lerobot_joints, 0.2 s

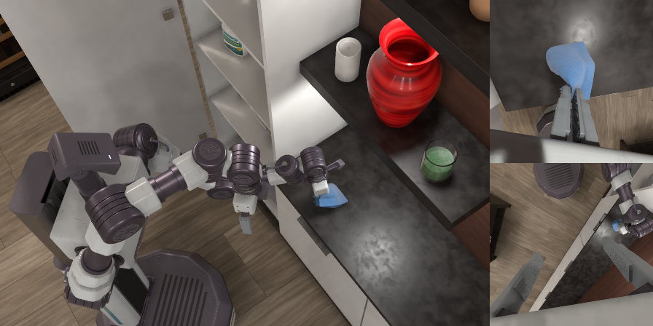R joints 161 -9 -137 80 -36 78 -172, 445 32 616, 0 0 -100, 0 100 0, 104. L joints 29 9 10 80 8 -102 0, 583 353 108, 13 5 -99, 36 -93 0, 6. Torso joints 676. Camera 685 -598 2037, -17 46 -87, 98 19 -9
{"right_j1.pos": 160.8, "right_j2.pos": -8.5, "right_j3.pos": -136.7, "right_j4.pos": 80.3, "right_j5.pos": -35.8, "right_j6.pos": 77.7, "right_j7.pos": -171.7, "right_grip.pos": 100, "left_j1.pos": 29.5, "left_j2.pos": 8.9, "left_j3.pos": 9.7, "left_j4.pos": 79.9, "left_j5.pos": 8.4, "left_j6.pos": -102.3, "left_j7.pos": 0.1, "left_grip.pos": 6, "t1.pos": 675.9}

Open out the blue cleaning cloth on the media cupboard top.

{"right_j1.pos": 160.8, "right_j2.pos": -8.5, "right_j3.pos": -136.7, "right_j4.pos": 80.2, "right_j5.pos": -35.8, "right_j6.pos": 77.7, "right_j7.pos": -171.7, "right_grip.pos": 100, "left_j1.pos": 29.5, "left_j2.pos": 8.9, "left_j3.pos": 9.7, "left_j4.pos": 79.9, "left_j5.pos": 8.4, "left_j6.pos": -102.3, "left_j7.pos": 0.1, "left_grip.pos": 8, "t1.pos": 675.8}
